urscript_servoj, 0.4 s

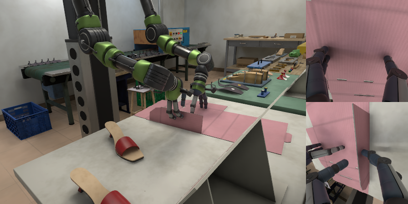R joints 4 13 64 64 -87 75, 534 -98 877, 3 41 -91, 1 -91 -41, 39, tips 0 -27 129, 12 19 151, -12 38 146. L joints -9 16 57 42 -71 87, 536 75 816, 0 0 -100, 2 -100 0, 126, tips 0 75 145, 12 -74 146, -12 -74 147. Torso joints 779. Base. Camera 924 -817 1213, -56 76 -34, 81 58 -4
servoj([0.0726, 0.2326, 1.1138, 1.1204, -1.5250, 1.3082]) # right
rq_move(177) # right
set_thumb([0.000, -0.027, 0.129]) # right
set_index([0.012, 0.019, 0.151]) # right
set_middle([-0.012, 0.038, 0.146]) # right
servoj([-0.1635, 0.2858, 0.9995, 0.7298, -1.2348, 1.5233]) # left
rq_move(0) # left
set_thumb([0.000, 0.075, 0.145]) # left
set_index([0.012, -0.074, 0.146]) # left
set_middle([-0.012, -0.074, 0.147]) # left
set_torso([0.779])
set_base([0.000, 0.000, 0.0000])

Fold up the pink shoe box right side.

servoj([0.0203, 0.2212, 1.0931, 1.1745, -1.4556, 1.2780]) # right
rq_move(179) # right
set_index([0.012, 0.016, 0.151]) # right
servoj([-0.1588, 0.2894, 0.9739, 0.7400, -1.2232, 1.5007]) # left
set_thumb([0.000, 0.075, 0.146]) # left
set_index([0.012, -0.074, 0.147]) # left
set_middle([-0.012, -0.075, 0.146]) # left
set_base([0.000, 0.000, 0.0001])
